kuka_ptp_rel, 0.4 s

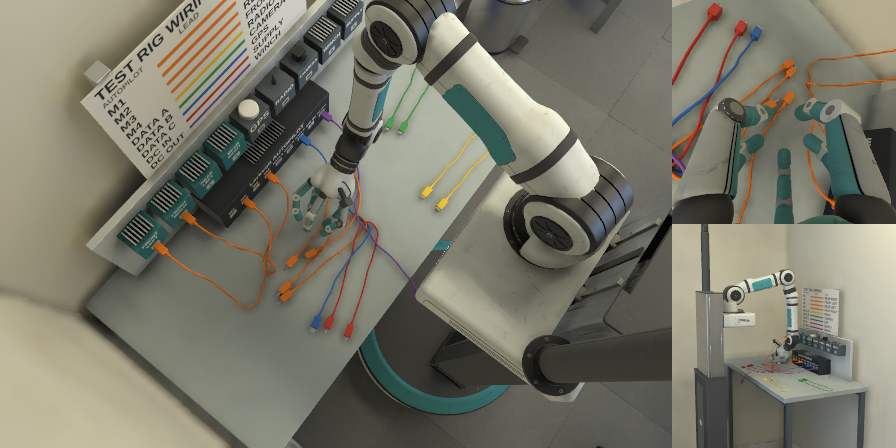R joints 6 66 112 -103 -49 111, 437 151 924, -7 75 -66, 97 -12 -23, 52, tips 0 -34 147, 32 -11 146, 20 27 146, -20 28 146, -33 -11 146. Torso joints 918. Base. Camera 192 420 2126, 16 -24 -96, -79 -61 2

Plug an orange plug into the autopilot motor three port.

PTP_REL {A1 -0.49, A2 -0.35, A3 2.29, A4 4.94, A5 0.54, A6 -2.41}
GRIP(52.6)
